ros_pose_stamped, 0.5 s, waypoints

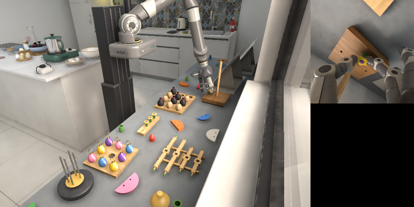R 538 217 866, 34 -8 -94, -52 81 -26, 15, tips 0 -22 175, 30 94 177, 0 16 177, -30 94 176. Base. Camera 840 -1044 1451, -45 76 -48, 87 49 -3
pose: {position: {x: 0.5383, y: 0.2175, z: 0.8655}, orientation: {x: -0.292, y: 0.940, z: -0.089, w: 0.154}}
gripper: {position: 0.0152}
thumb: {thumb_x: 0.0000, thumb_y: -0.0224, thumb_z: 0.1748}
index: {index_x: 0.0303, index_y: 0.0940, index_z: 0.1766}
middle: {middle_x: 0.0000, middle_y: 0.0160, middle_z: 0.1770}
ring: {ring_x: -0.0303, ring_y: 0.0943, ring_z: 0.1764}
base: {forward: 0.0000, left: 0.0000, turn_left: 0.000}

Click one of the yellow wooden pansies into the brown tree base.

pose: {position: {x: 0.5374, y: 0.2176, z: 0.8690}, orientation: {x: -0.292, y: 0.940, z: -0.090, w: 0.155}}
gripper: {position: 0.0006}
thumb: {thumb_x: 0.0000, thumb_y: -0.0173, thumb_z: 0.1736}
index: {index_x: 0.0303, index_y: 0.0941, index_z: 0.1765}
middle: {middle_x: 0.0000, middle_y: 0.0107, middle_z: 0.1755}
ring: {ring_x: -0.0303, ring_y: 0.0940, ring_z: 0.1765}
base: {forward: 0.0002, left: 0.0000, turn_left: 0.000}
